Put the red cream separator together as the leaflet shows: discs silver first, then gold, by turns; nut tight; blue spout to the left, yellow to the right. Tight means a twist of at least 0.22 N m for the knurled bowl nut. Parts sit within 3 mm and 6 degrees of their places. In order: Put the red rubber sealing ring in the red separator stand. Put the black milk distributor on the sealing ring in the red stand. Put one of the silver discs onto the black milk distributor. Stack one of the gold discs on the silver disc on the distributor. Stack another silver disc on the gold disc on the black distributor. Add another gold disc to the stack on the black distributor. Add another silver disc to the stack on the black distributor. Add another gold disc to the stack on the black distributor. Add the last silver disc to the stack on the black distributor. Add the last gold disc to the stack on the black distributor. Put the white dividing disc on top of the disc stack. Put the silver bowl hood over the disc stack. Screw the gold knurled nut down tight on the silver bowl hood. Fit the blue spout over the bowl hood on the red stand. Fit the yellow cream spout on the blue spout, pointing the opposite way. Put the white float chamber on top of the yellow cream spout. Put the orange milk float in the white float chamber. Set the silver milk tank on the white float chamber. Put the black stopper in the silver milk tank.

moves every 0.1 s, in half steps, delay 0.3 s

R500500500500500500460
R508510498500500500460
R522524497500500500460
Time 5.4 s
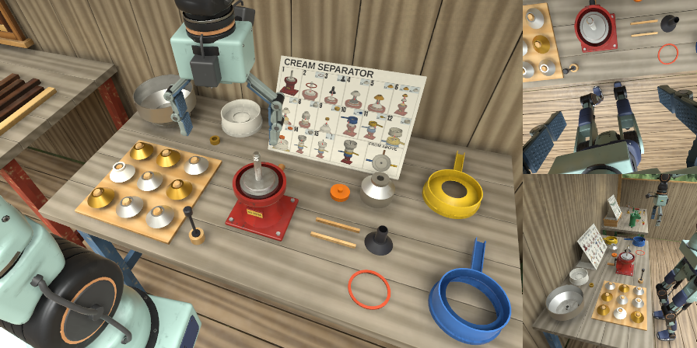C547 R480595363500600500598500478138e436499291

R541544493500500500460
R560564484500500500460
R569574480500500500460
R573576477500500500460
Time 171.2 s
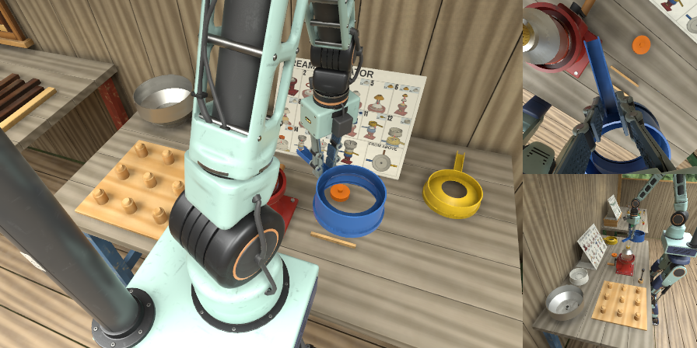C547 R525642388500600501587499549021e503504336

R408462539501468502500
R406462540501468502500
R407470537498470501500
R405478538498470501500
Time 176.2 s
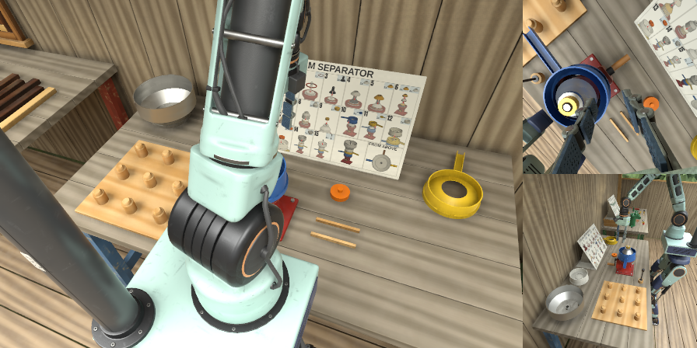C547 R503637418492600506571501571044e504508348

R609530515507530501500
R609528515507530502500
R608526513507530501500
R607528515507530501500
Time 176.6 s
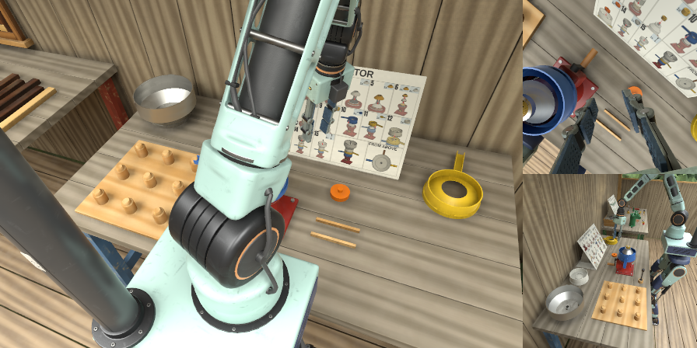C547 R526643421492599512585501553044e514513350

R606524518507530501500
R607522515507530501500
R607524515508530499500
R605526516508530499500
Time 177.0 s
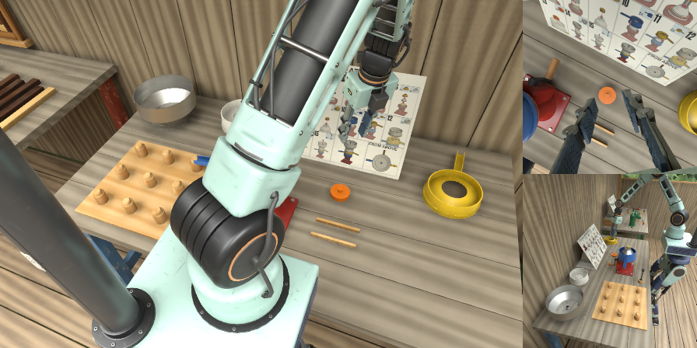C547 R550649424493598518595501532044e526520352

R610526517508530499500
R612528516508530499500
R608532513508530499500
R606536512507528497500
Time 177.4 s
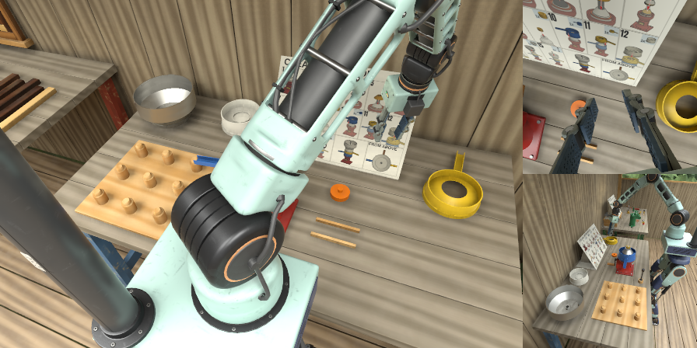C547 R574655428497597524600501509044e537529354

R605540514507530497500
R601542516507530497500
R598548513507528497500
R592554511507528497500
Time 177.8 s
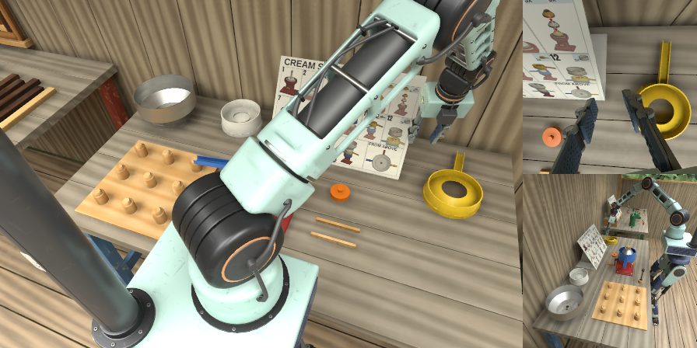C547 R598662430503596529599501487044e547542357

R585560507507528495500
R575560509507524495500
R553544509505518496500
R534526504503512497500
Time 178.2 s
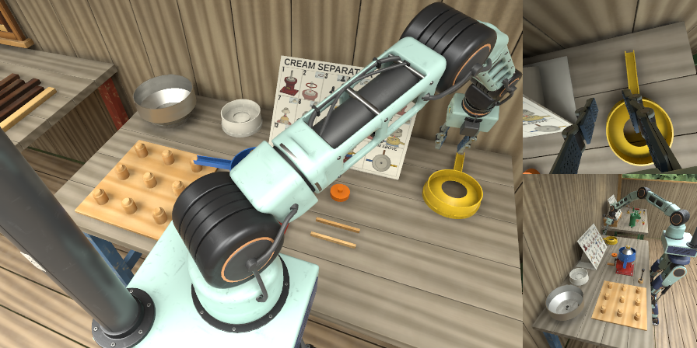C547 R620673433510594532594501466044e555560360

R515510505503506497500
hold
R500500500
hold
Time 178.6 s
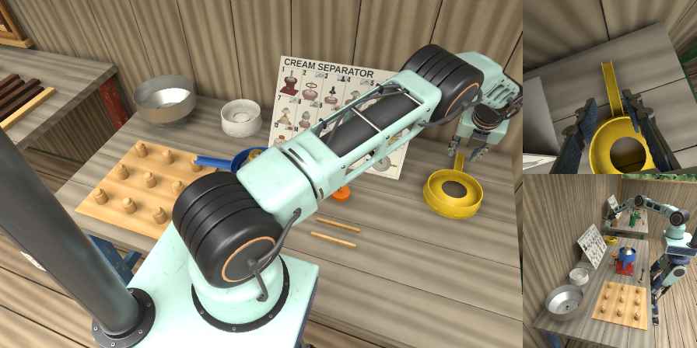C547 R630682434516593533589501455044e558575362

R500504500
R502518499
R501534497499502498500
R503548497
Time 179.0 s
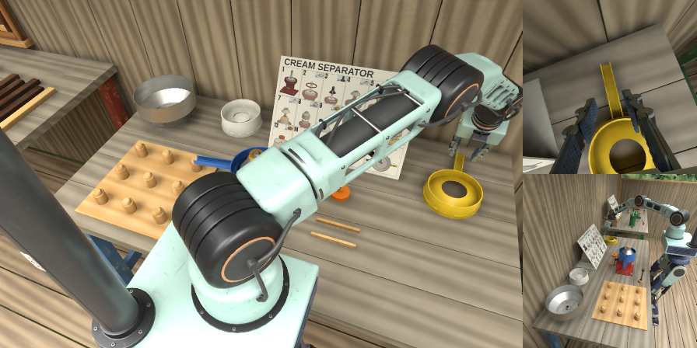C547 R630682434516593533589500455044e558576362

R503554497
R500546496502500499500
R497532497
R497516499
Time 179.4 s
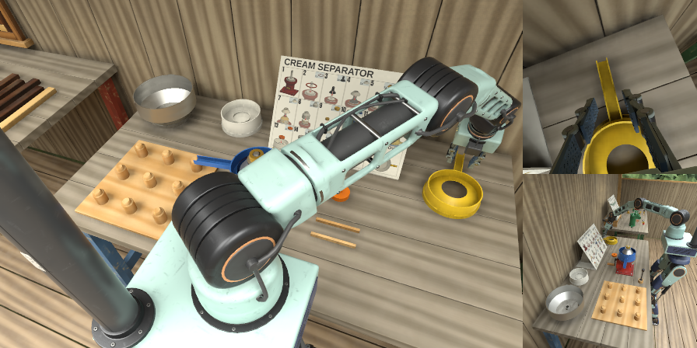C547 R631690433517593533589500454044e558581363

R500508500
hold
R500502500
R500500500500500500466
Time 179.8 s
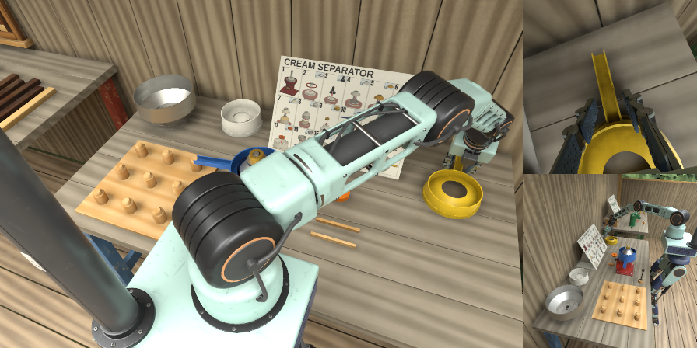C547 R630696433518593534589500454044e559586363

hold
R500500500
hold
hold
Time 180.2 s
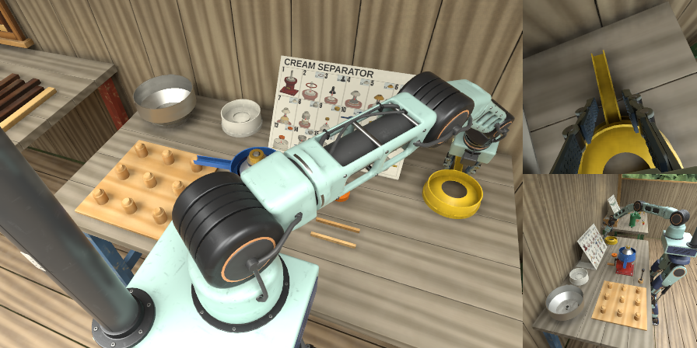C547 R631696433518593534589500454039e559587363

hold
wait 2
R498478501
R496452501
R498420501
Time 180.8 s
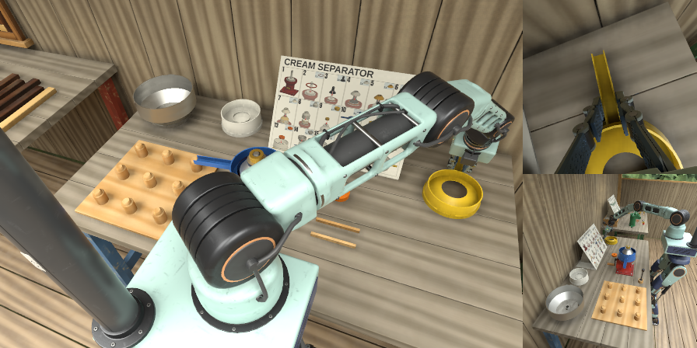C547 R631696433518592534589500454021e559587363

R497404499
R499392496
R498390494
R500388496
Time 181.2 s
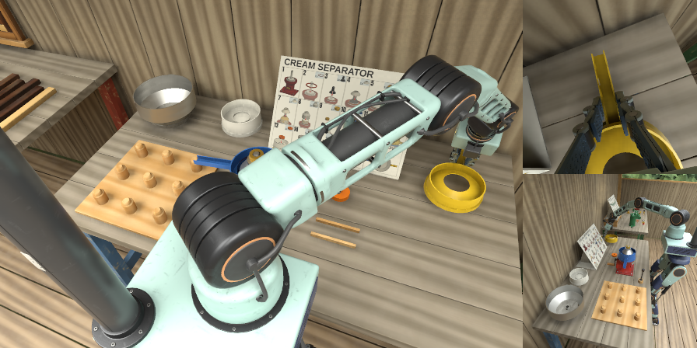C547 R630687433518592534589500454021e558577362

R501390497498502501500
R483402494498508501500
R457422489498516501500
R426446482500524500500
